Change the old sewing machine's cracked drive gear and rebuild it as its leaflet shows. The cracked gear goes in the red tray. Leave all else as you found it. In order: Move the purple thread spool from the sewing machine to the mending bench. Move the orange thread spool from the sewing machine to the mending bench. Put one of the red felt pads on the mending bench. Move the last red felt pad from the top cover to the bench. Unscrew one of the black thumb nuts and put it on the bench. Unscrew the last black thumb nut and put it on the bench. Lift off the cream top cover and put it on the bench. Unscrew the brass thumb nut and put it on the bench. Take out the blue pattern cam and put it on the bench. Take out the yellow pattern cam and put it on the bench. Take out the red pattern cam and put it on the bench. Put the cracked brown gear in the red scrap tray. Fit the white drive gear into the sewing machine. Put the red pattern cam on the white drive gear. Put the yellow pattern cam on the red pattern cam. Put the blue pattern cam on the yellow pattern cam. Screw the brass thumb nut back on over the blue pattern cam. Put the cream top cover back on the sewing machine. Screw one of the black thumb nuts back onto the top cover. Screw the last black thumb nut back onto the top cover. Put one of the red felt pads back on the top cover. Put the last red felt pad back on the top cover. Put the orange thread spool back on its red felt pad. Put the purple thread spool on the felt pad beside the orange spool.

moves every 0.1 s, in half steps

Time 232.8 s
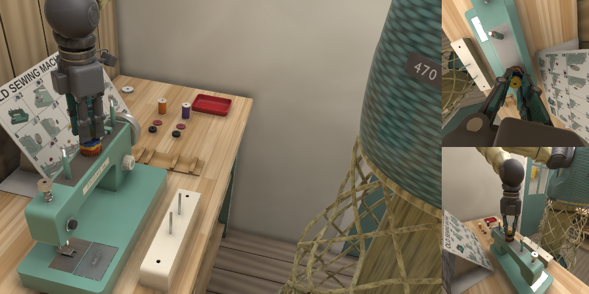C535 R443611415500600500429500571021e481498515

R501494498500468500500
hold
hold
R503494499500500500514
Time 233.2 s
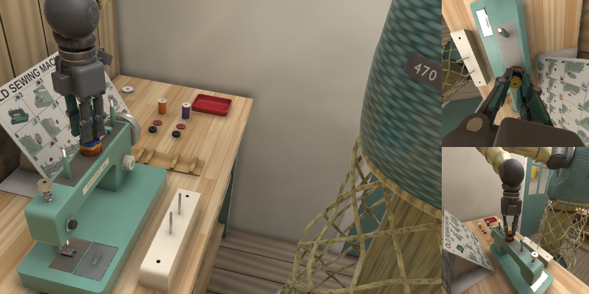C535 R443611415500600500424500565021e481497515

hold
hold
hold
R500500500500510500500
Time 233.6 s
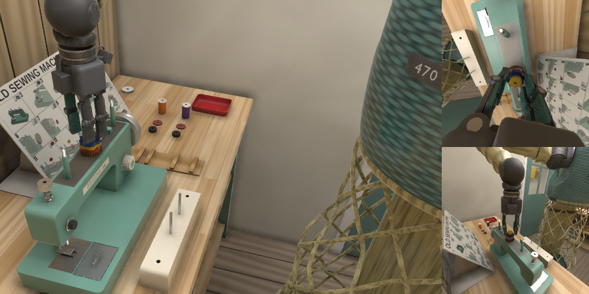C535 R444610415500600500425500566035e481497515

R500500500500546500500
R501500498500582500500
R503500499500596500500e503508503
R503500499500598500500
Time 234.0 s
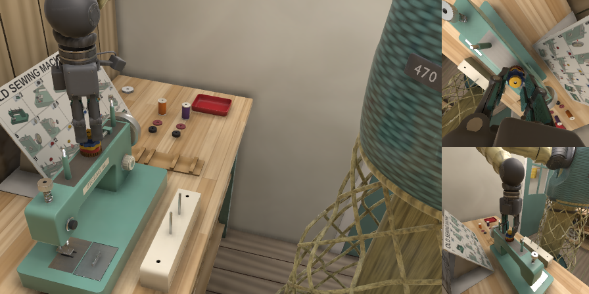C535 R444611415500600500476500597035e481498516

R500498500500598500500
R498498499500598500500
R501500498500598500500e501508503
R501498498500598500500
